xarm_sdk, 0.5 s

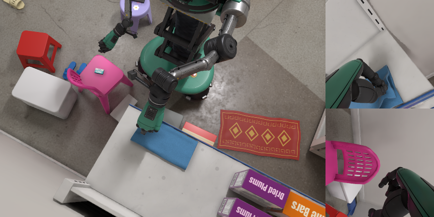R 309 -399 578, 20 -76 -61, 96 26 -1, 34, tips 15 13 125, 15 80 126, 7 43 74, -10 40 66, -21 39 60. L 716 148 1165, 2 0 -100, -100 -4 -2, 0, tips 15 -42 125, 23 -44 124, 6 -52 126, -10 -41 57, -21 -41 52. Camera 909 293 2189, -25 -11 -96, -47 88 2
right.set_servo_cartesian([309.1, -399.3, 577.6, -179.5, 52.2, 105.7])
right.set_gripper_position(299)
right.move_thumb(15.1, 13.1, 124.5)
right.move_index(15.1, 80.3, 125.7)
right.move_middle(6.5, 43.4, 73.8)
right.move_ring(-9.7, 40.3, 65.8)
right.move_little(-21.0, 38.6, 59.8)
left.set_servo_cartesian([716.4, 147.6, 1164.7, -179.0, 0.0, -87.8])
left.set_gripper_position(0)
left.move_thumb(14.9, -42.0, 124.6)
left.move_index(23.1, -44.4, 123.7)
left.move_middle(6.3, -51.6, 125.6)
left.move_ring(-9.6, -41.1, 57.1)
left.move_little(-21.4, -40.6, 52.0)

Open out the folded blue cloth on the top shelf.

right.set_servo_cartesian([308.9, -399.3, 577.6, -179.5, 52.2, 105.7])
right.set_gripper_position(300)
right.move_index(15.2, 81.1, 125.7)
right.move_middle(6.5, 43.5, 73.7)
right.move_ring(-9.7, 40.0, 65.7)
right.move_little(-20.7, 38.6, 60.0)
left.set_servo_cartesian([720.8, 148.5, 1174.3, -178.6, 0.1, -87.7])
left.move_thumb(19.8, -77.0, 105.7)
left.move_index(17.6, -30.7, 116.9)
left.move_middle(4.4, -33.9, 115.5)
left.move_ring(-10.3, -43.5, 55.7)
left.move_little(-21.4, -41.3, 51.4)
